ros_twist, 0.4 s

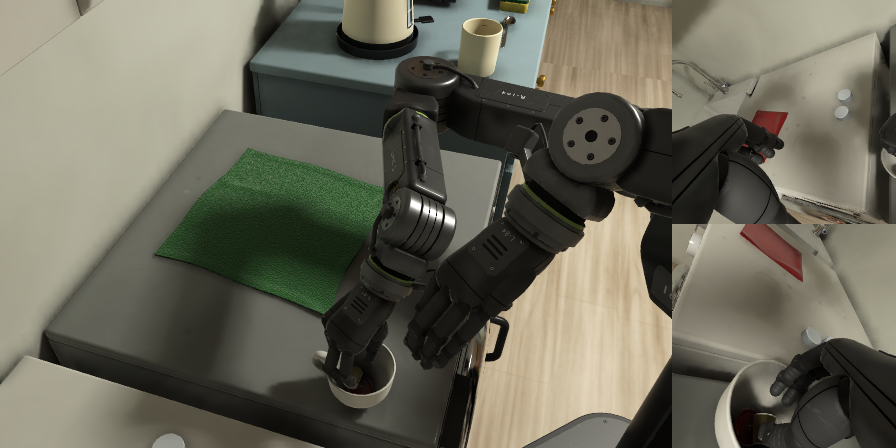R 507 -188 908, 0 0 -100, 97 23 0, 23, tips 13 22 104, 21 57 105, 5 58 105, -9 35 50, -18 34 45. L 470 -66 1119, 0 0 -100, -100 0 0, 81, tips 13 10 103, 18 -89 104, 3 -90 105, -11 -90 102, -24 -88 86. Camera 733 207 1586, -32 -65 -69, -89 45 0

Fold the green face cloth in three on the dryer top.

right_twist: {linear: {x: -0.079, y: -0.110, z: 0.092}, angular: {x: -0.01, y: -0.03, z: -0.22}}
right_gripper: {position: 0.023}
right_thumb: {thumb_x: 0.000, thumb_y: 0.000, thumb_z: 0.000}
right_index: {index_x: -0.002, index_y: 0.000, index_z: 0.000}
right_middle: {middle_x: 0.000, middle_y: 0.000, middle_z: 0.000}
right_ring: {ring_x: 0.000, ring_y: 0.000, ring_z: 0.005}
right_little: {little_x: 0.002, little_y: -0.002, little_z: 0.005}
left_twist: {linear: {x: 0.000, y: 0.000, z: 0.000}, angular: {x: 0.00, y: 0.00, z: 0.00}}
left_gripper: {position: 0.081}
left_thumb: {thumb_x: 0.000, thumb_y: 0.000, thumb_z: 0.000}
left_index: {index_x: 0.000, index_y: 0.000, index_z: 0.000}
left_middle: {middle_x: 0.000, middle_y: 0.000, middle_z: 0.000}
left_ring: {ring_x: 0.000, ring_y: 0.000, ring_z: 0.000}
left_little: {little_x: 0.000, little_y: 0.000, little_z: 0.000}
